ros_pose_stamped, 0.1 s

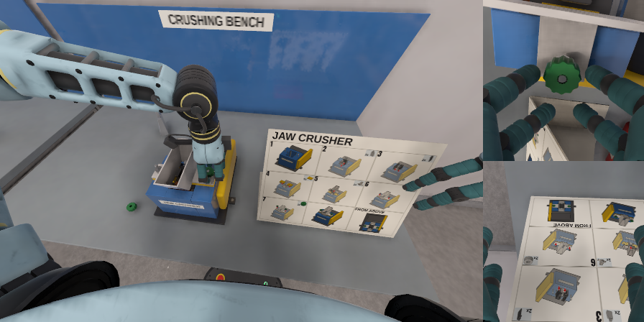R 284 -369 271, 0 0 -100, 0 100 0, 112, tips 19 -66 131, 19 66 131, -19 66 131, -19 -66 131. L 362 98 182, 0 0 -100, 99 10 0, 36, tips 19 25 131, 19 -27 132, -19 -15 129, -19 17 129. Camera 127 5 542, 60 5 -80, 9 -100 0
right_pose: {position: {x: 0.2838, y: -0.3691, z: 0.2707}, orientation: {x: 0.000, y: -1.000, z: 0.000, w: 0.001}}
right_gripper: {position: 0.1117}
right_thumb: {thumb_x: 0.0186, thumb_y: -0.0659, thumb_z: 0.1311}
right_index: {index_x: 0.0186, index_y: 0.0657, index_z: 0.1312}
right_middle: {middle_x: -0.0186, middle_y: 0.0657, middle_z: 0.1312}
right_ring: {ring_x: -0.0186, ring_y: -0.0657, ring_z: 0.1312}
left_pose: {position: {x: 0.3615, y: 0.0980, z: 0.1818}, orientation: {x: 0.670, y: 0.742, z: 0.001, w: 0.002}}
left_gripper: {position: 0.0355}
left_thumb: {thumb_x: 0.0187, thumb_y: 0.0251, thumb_z: 0.1311}
left_index: {index_x: 0.0186, index_y: -0.0266, index_z: 0.1316}
left_middle: {middle_x: -0.0186, middle_y: -0.0149, middle_z: 0.1289}
left_ring: {ring_x: -0.0186, ring_y: 0.0168, ring_z: 0.1292}

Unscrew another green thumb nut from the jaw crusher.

right_pose: {position: {x: 0.2837, y: -0.3690, z: 0.2707}, orientation: {x: 0.000, y: -1.000, z: 0.000, w: 0.001}}
right_thumb: {thumb_x: 0.0186, thumb_y: -0.0658, thumb_z: 0.1312}
left_pose: {position: {x: 0.3533, y: 0.0983, z: 0.1825}, orientation: {x: 0.807, y: 0.590, z: 0.000, w: 0.002}}
left_gripper: {position: 0.0413}
left_thumb: {thumb_x: 0.0187, thumb_y: 0.0285, thumb_z: 0.1312}
left_index: {index_x: 0.0186, index_y: -0.0293, index_z: 0.1315}
left_middle: {middle_x: -0.0186, middle_y: -0.0269, middle_z: 0.1309}
left_ring: {ring_x: -0.0186, ring_y: 0.0262, ring_z: 0.1309}
